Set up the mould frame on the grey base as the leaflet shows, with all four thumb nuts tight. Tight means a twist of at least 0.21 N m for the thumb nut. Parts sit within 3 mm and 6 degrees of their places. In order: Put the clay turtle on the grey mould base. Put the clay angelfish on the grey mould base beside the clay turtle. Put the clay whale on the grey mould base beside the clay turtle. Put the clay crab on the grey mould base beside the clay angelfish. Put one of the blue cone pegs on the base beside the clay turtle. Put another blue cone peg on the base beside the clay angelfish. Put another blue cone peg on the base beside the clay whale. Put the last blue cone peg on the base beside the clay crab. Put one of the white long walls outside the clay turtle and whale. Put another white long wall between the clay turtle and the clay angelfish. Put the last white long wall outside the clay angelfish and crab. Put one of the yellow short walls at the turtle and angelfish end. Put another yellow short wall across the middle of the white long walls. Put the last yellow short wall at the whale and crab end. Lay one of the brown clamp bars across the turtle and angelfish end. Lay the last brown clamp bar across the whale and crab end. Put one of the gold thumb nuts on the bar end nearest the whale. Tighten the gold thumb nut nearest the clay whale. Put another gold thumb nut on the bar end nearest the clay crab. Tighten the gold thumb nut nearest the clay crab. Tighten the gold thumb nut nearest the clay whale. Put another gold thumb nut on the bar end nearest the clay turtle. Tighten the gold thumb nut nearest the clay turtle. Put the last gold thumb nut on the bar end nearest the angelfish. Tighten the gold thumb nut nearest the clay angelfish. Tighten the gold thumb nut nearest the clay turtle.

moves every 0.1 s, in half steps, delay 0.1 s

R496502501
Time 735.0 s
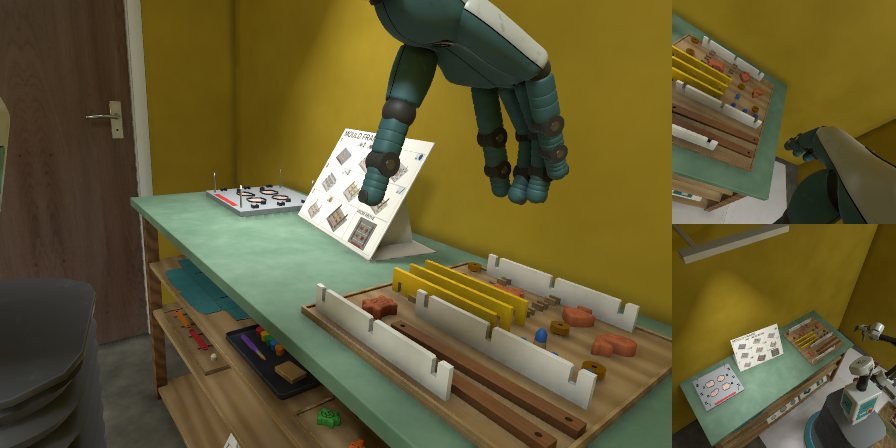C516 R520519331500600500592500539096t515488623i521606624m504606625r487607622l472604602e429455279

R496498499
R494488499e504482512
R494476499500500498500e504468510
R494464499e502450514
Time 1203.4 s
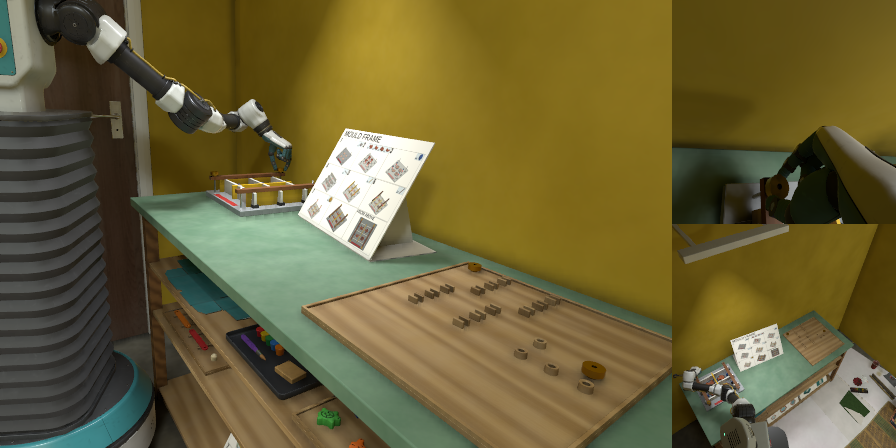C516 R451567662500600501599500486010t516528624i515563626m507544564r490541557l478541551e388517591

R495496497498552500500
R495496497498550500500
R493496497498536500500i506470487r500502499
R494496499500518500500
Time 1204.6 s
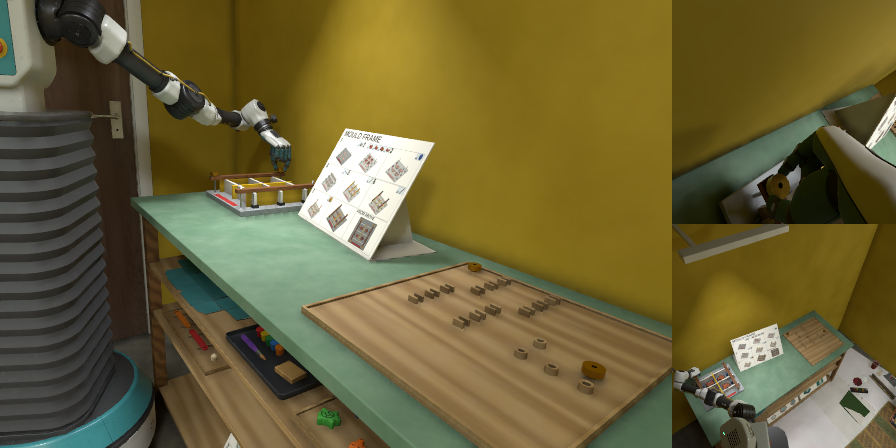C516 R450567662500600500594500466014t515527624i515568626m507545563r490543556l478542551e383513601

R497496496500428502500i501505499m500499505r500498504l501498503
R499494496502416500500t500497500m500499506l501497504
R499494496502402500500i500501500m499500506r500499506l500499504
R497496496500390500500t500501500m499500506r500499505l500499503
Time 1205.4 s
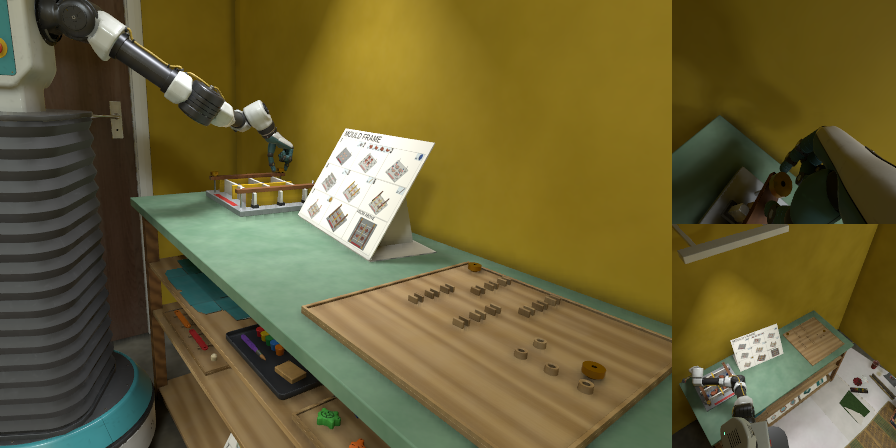C516 R450568661500600499558501582020t515522624i515572625m506544573r490540565l478539558e410506566

R500494500502436500500l501500501
R500494498500440500500r500500501l501500501
R502496498500440502500
R500494500500440502500
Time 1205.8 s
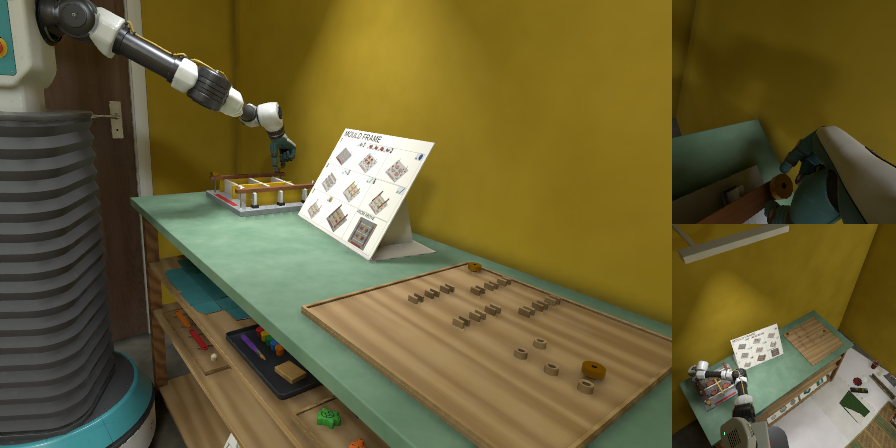C516 R450568662500600499524501597020t515522624i515572625m506544574r490540566l479539559e412500567

R498496498502440500500
R496494499502444500500
R496494499500462500500
R494494499500482500500
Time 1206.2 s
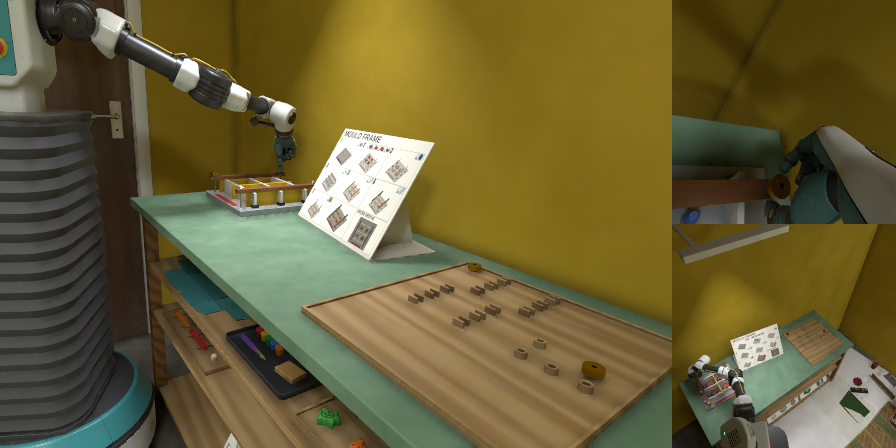C516 R451567662500600500485500599020t515522624i515572625m506544574r490540566l479539559e409500576

hold
hold
hold
hold
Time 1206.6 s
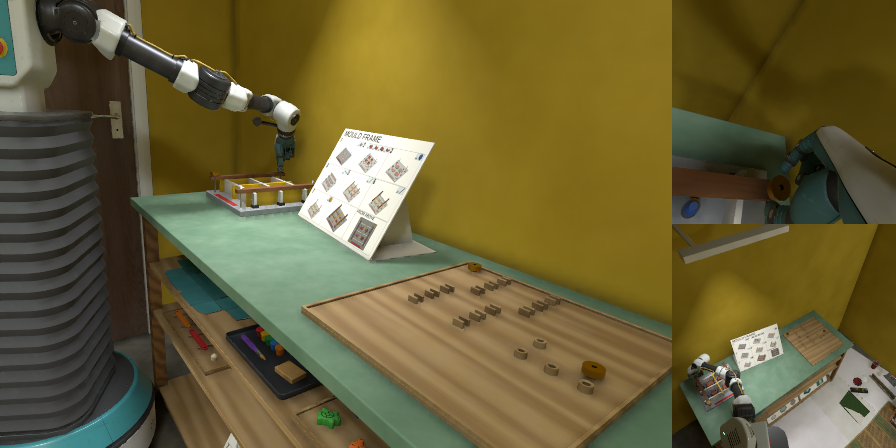C516 R450567662500600500481500598020t515522624i515572625m506544574r490540566l479539559e409500577

R497496496500502500500t500504500i500495500
R497496496500504500500
R497496496500506500500t500504500i500495500
R497494496500508500500t500503500i500495500
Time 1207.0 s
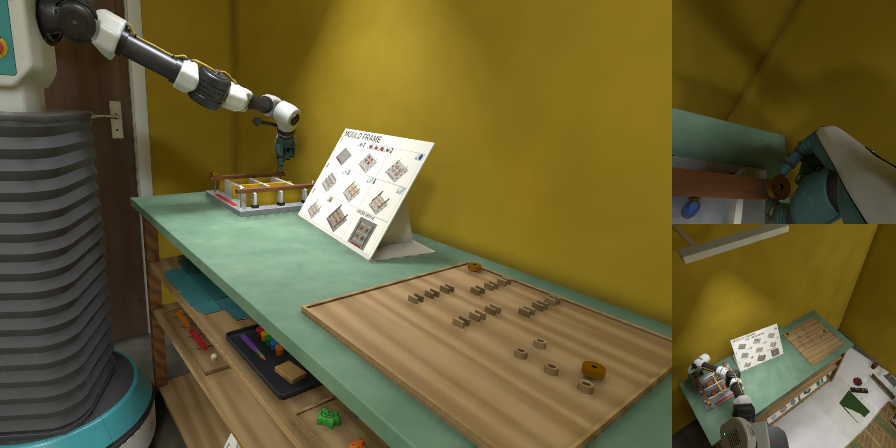C516 R451568662500600500483500599014t515526624i515567625m506544574r490540566l479539559e410500576

R497494496500514500500t500504500i500495500
R497496496500526500500i500495499
R497496496500540498500t501515496i502484495m500500498r500500498l500500498
R497496496500552498500t503526490i504474489m500500497r500500497
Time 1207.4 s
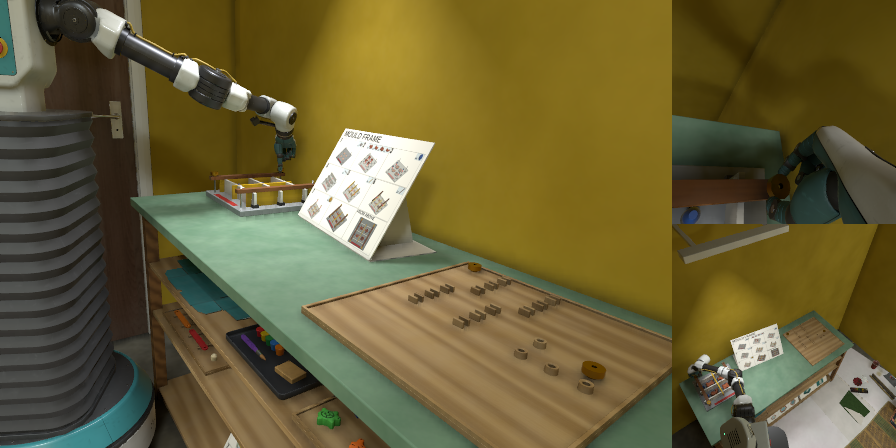C516 R451567662500600499504501600011t515528624i515565625m506544573r490540565l479539558e412500571

R495496497500558500500t504529488i505471487m500500497r500500497l501500497
R495496497502562500500t504530489i506469487m500500497r500500497
R495496497502564500500t504529489m500500497r500500497l501501498
R495496497500566500500m500500497r500500497l500500498
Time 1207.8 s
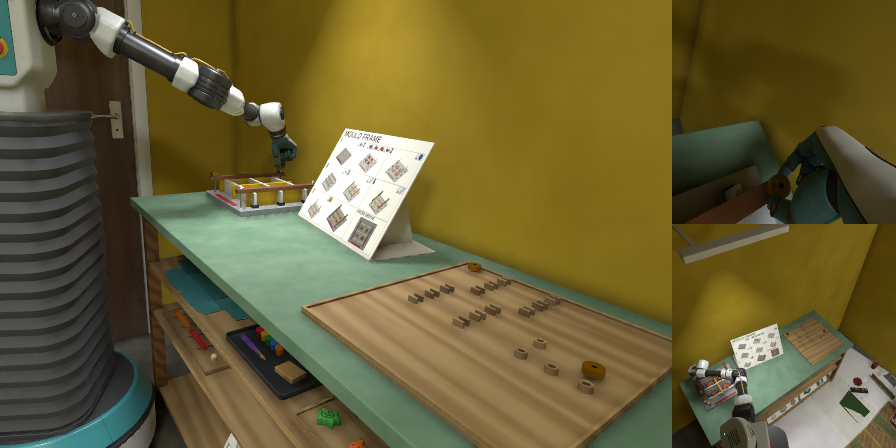C516 R451568662500600500540500592010t515529624i515565625m506544570r490540562l479539556e412502565

R497496496500574500500m500500497r500500497l500500498
R497496496500586500500
R497496496500598500500m500500497r500501497l500501498
R497496496498602500500
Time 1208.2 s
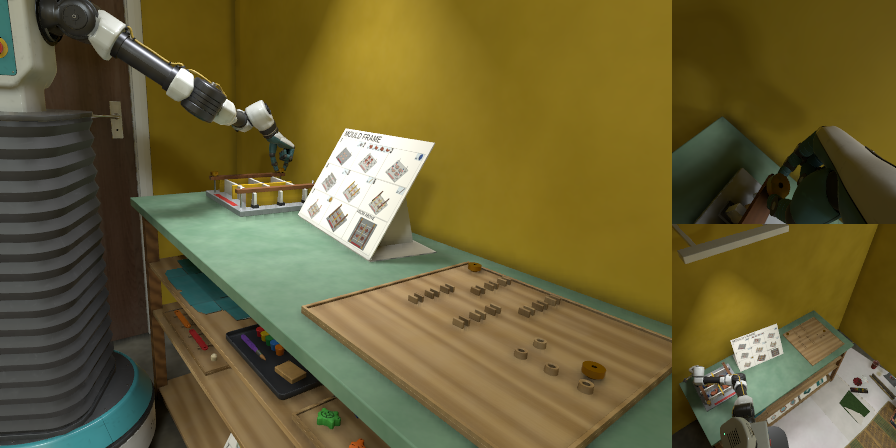C516 R451567662500600501583500556010t516529624i515565625m506544566r490540559l479540553e405512569

R495496497498604500500m500500497l500501498
R496496499498604500500t502530488m500501498r499501498
R495496497498592500500
R495496497498572500500
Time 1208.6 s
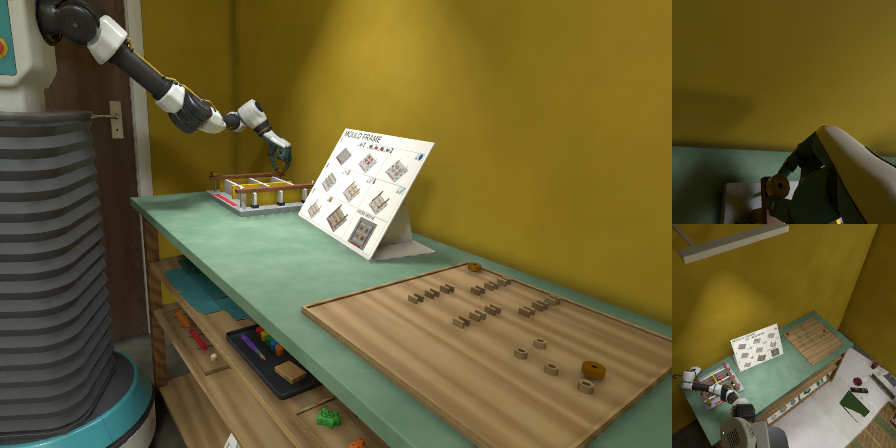C516 R451567662499600501600501490010t515529624i515564625m506545563r490542556l478541551e389517590

R495496497498556500500r500502499l500501499
R497496496500550500500
R495496497500540500500
R495496495500522498500
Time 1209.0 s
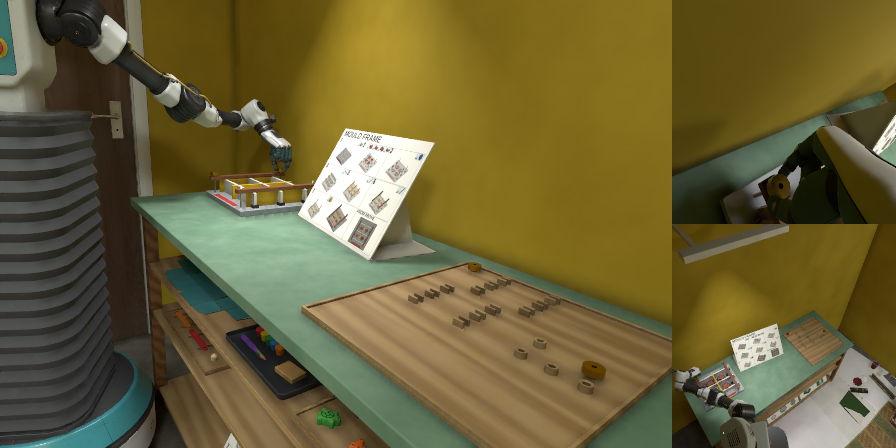C516 R451567662500600501590501457010t514529624i515564625m506545563r490543556l478542550e382510605

hold
hold
R495496497500496502500t503524491i504475490
R493496497500492502500t501510498i501490498
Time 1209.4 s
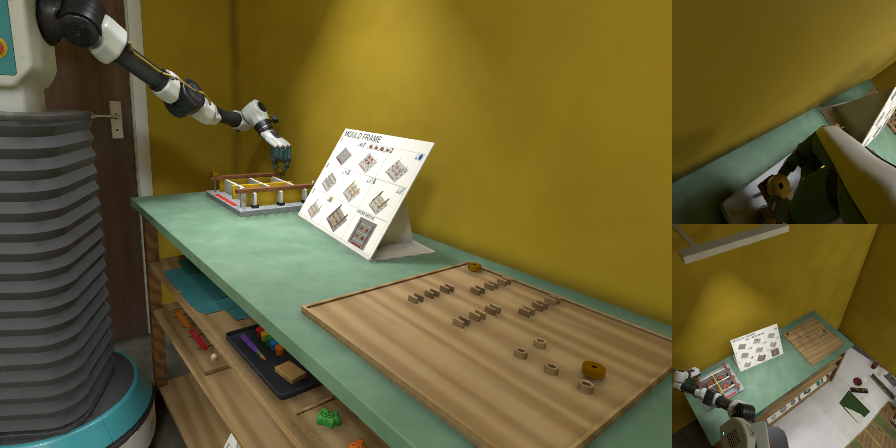C516 R451568662500600500589500455010t514529624i515565625m506545563r490543556l478542550e381509606

R494496499500480500500t500499500i500501500
R494496499500464500500t500497500i500502500
R495496497500444500500t499495500i500503500
R497496496500428500500t500493500i501504499m500501503r500499502l500499501
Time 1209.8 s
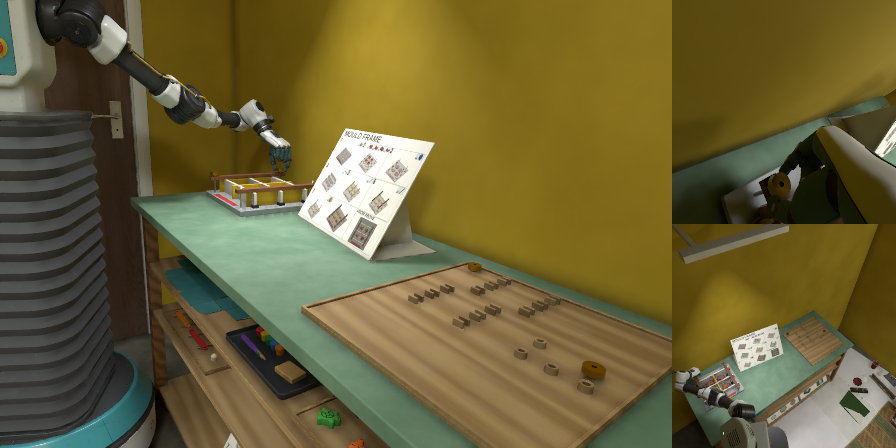C516 R450568662500600500597500476015t514526624i514570626m506545563r490543556l478542550e385516596

R499496496500416500500t500495500m500500506r500498506l501498505
R500496498500402502500t501498500m500500506r500498504l500498504
R500494498502390502500i499500500m500500505r500497504l501499506
R498494498502386502500i500499500m500499505r500499505
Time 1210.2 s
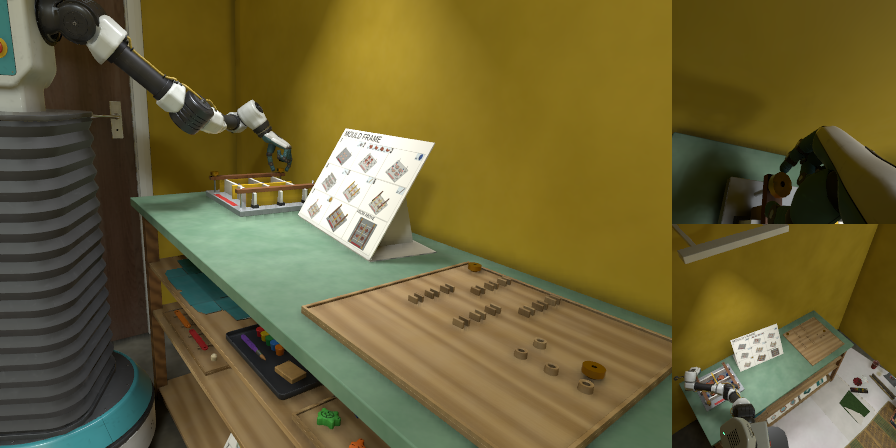C516 R450568662500600499588500548021t515522624i515572625m506545570r490540561l478539557e399516575

R498492498502390502500m500500502l501500504
R498492500502404500500m500500502r500501503l500500502
R500492500502422500500m500500501r500500502
R500494500502434502500r500500501
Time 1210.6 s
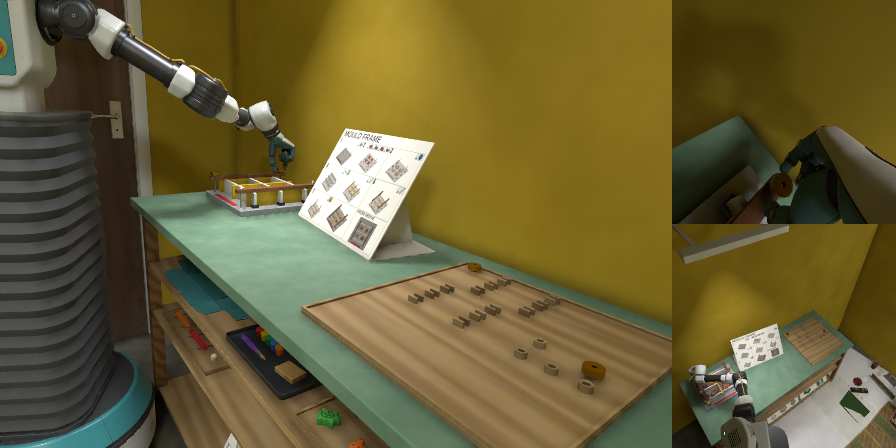C516 R450568662500600499543501590020t515522624i515571625m507544573r490540566l478539559e411504565

R502494500500438502500m500499501
R502494500500440500500
R500494498500440500500
R498494498500440500500
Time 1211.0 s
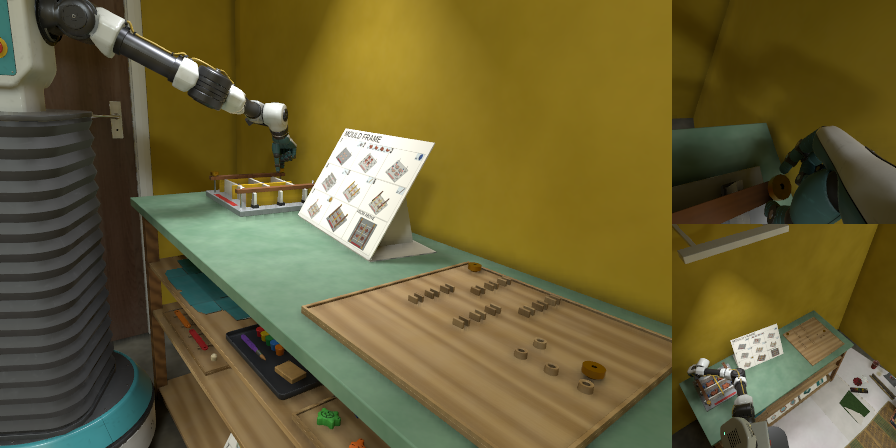C516 R451568662500600499508501600020t515522624i515571625m507543574r490540566l478539559e412500569

R496494499502444500500
R494496499502464500500
hold
hold
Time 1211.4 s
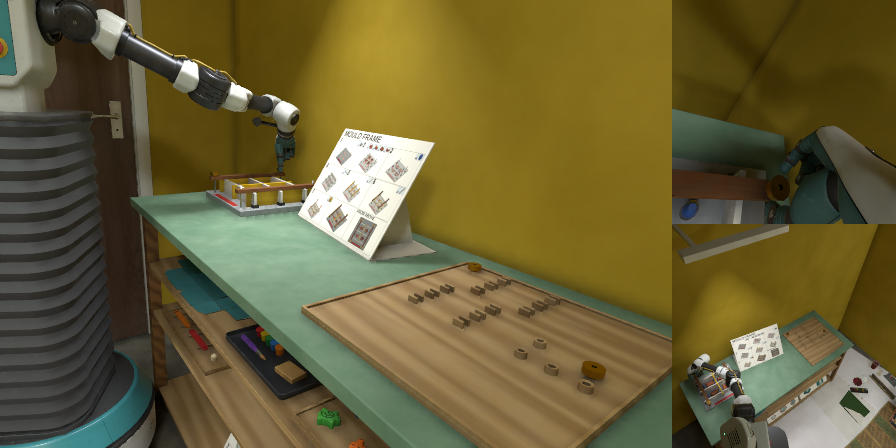C516 R450568662500600500482500598020t515522624i515571625m507543574r490540566l478539559e409501577

hold
R497494496500500500500
hold
Rt500504500i500496500
R495494497500504500500
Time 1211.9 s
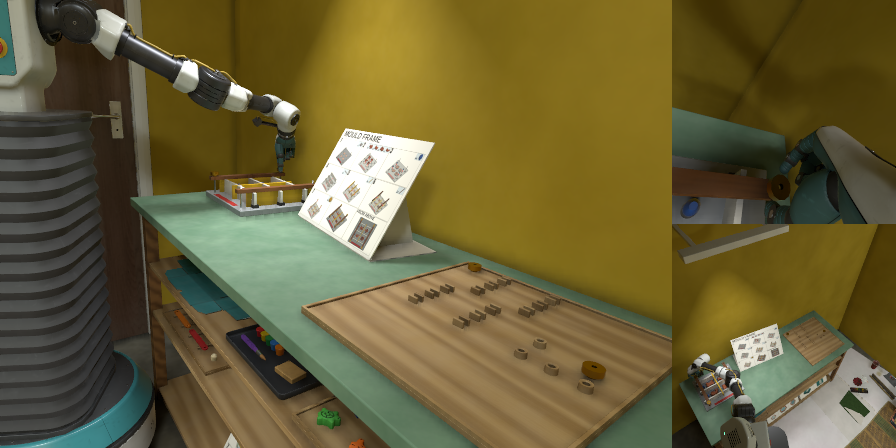C516 R450568662500600500482500598020t515522624i515571625m507543574r490540566l478539559e409501577

R497494494t500504500
R499494494500506500500t500504500i500496500
R499494496500512500500
R497494496500522498500t500504500i500499500
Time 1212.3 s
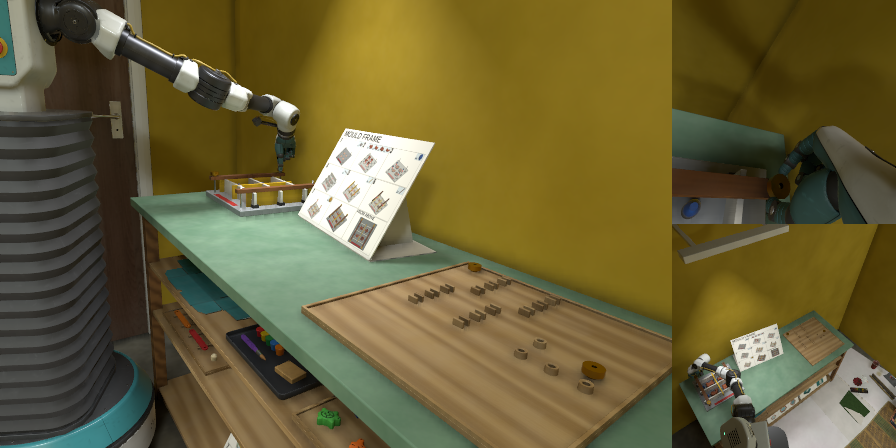C516 R451568662499600500485500599013t515527624i515567625m507543574r490540566l478539559e410500575

R497496496500534498500t500507498i500494498
R497496496500548500500t501518494i502482494m500500497r500500497l501500498
R495496497500556500500t503527490i504472489
R495496497500560500500t504528489i505471488m500500497r500500497l501500497
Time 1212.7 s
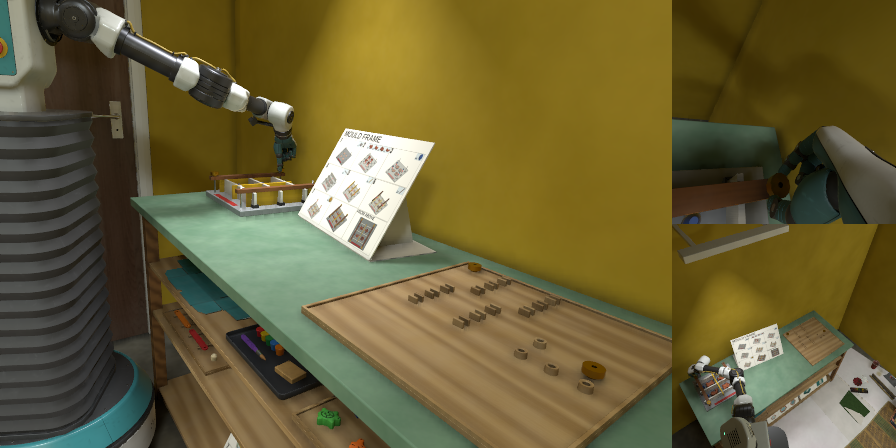C516 R451568661500600499511501599010t515529624i515566625m507544572r490540564l479539558e413500567

R496494499500562500500m500500497r500500497
R496494499502566500500i505471488m500500497r500500497l500500498
R496494499502570500500m500500497r500500497l500500498
R496496499500582500500t505528489m500500497r500500497l500500498
